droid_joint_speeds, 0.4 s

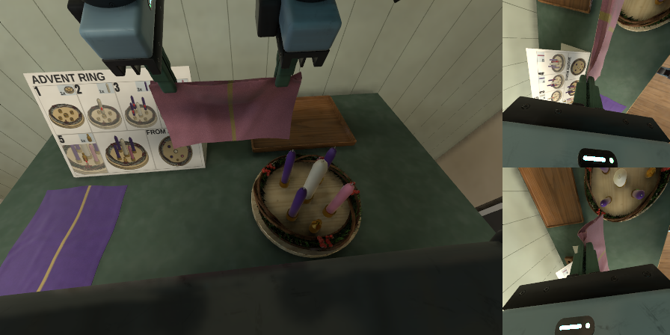R joints 153 28 -96 108 -75 88 -10, 460 -84 361, 34 -1 -94, -94 0 -34, 3. L joints 153 29 -96 109 105 -88 -11, 460 90 362, 34 1 -94, -94 0 -34, 3. Torso joints 417. Base. Head -6 54. Camera 180 -7 514, 58 -6 -81, -10 -99 0

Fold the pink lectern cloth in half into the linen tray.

[0.00, 0.00, 0.00, 0.00, 0.00, 0.00, 0.00, 0.99, 0.00, 0.00, 0.00, 0.00, 0.00, 0.00, 0.00, 1.00, 0.000, 0.059, -0.173, 0.004, 0.00, 0.00]
